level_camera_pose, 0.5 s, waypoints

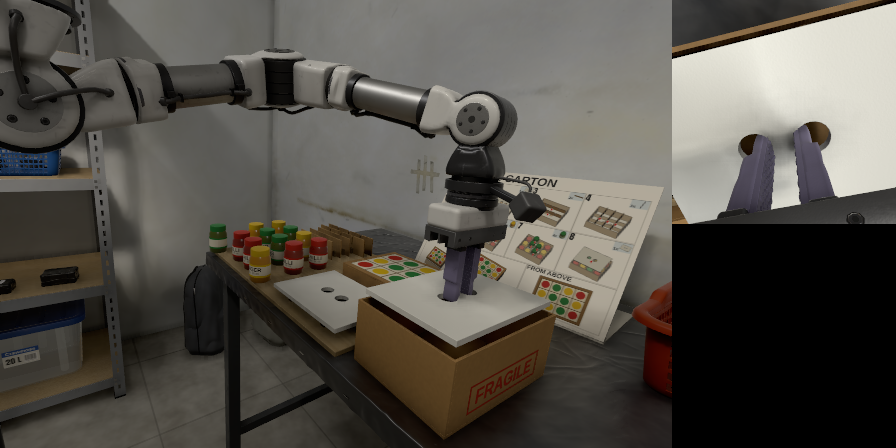R 179 182 434, 0 100 0, -83 0 -56, 17. Base. Camera 302, 1 22 98, 100 -6 0
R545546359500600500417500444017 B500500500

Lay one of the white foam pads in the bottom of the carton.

R545556358500600500416500445000
